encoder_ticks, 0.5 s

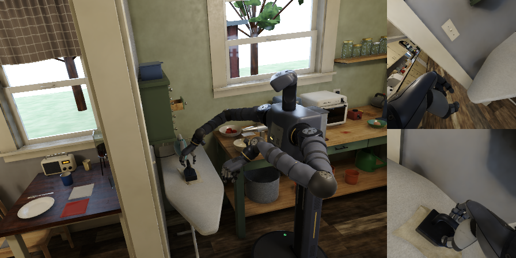R joints 68 61 -78 100 55 -54 40, 590 -301 980, 0 0 -100, 99 12 0, 50, tips 15 14 124, 21 80 125, 4 79 126, -12 80 121, -28 82 109. L joints 81 65 -72 138 51 -81 68, 468 202 1133, 17 -2 -99, -98 9 -17, 13, tips 15 -27 124, 15 -66 125, 6 -44 74, -10 -40 66, -21 -39 60. Torso joints 775. Camera 763 1162 1794, -14 -92 -36, -98 19 -10
2818,2744,1158,3187,2674,1436,2507,50,15,14,124,21,80,125,4,79,126,-12,80,121,-28,82,109,2964,2786,1230,3621,2631,1129,2820,13,15,-27,124,15,-66,125,6,-44,74,-10,-40,66,-21,-39,60,775

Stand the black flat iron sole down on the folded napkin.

2870,2786,1186,3258,2727,1363,2500,50,16,14,124,21,80,125,4,79,125,-12,80,121,-28,82,109,2964,2786,1230,3623,2630,1128,2821,13,16,-27,124,15,-66,125,6,-43,75,-10,-40,66,-21,-39,60,775
